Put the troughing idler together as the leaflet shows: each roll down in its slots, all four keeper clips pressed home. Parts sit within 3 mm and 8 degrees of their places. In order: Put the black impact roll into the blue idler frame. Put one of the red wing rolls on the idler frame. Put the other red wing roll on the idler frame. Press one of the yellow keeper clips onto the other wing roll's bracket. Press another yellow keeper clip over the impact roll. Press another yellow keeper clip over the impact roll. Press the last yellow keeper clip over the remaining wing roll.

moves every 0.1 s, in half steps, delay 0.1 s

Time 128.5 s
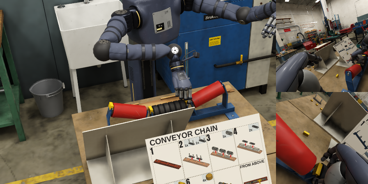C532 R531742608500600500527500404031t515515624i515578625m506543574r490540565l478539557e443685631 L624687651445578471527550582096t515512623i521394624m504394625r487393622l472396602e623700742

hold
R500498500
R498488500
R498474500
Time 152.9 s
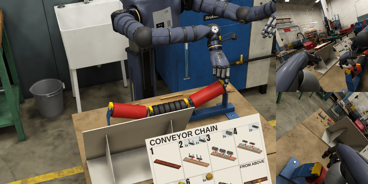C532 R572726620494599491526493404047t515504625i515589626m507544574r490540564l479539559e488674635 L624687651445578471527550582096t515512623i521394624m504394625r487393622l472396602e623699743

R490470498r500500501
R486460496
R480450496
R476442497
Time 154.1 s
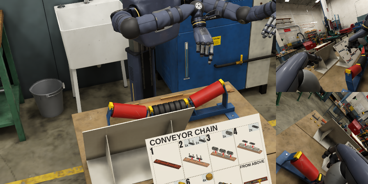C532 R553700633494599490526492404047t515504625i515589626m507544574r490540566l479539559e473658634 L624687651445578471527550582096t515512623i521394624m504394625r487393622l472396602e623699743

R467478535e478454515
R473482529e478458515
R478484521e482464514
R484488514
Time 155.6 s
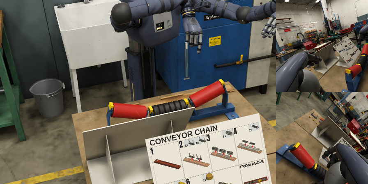C532 R545694641494599491526493404047t515504625i515589626m507544575r490540566l479539559e467647638 L624687651445578471527550582096t515512623i521394624m504394625r487393622l472396602e623699743

done
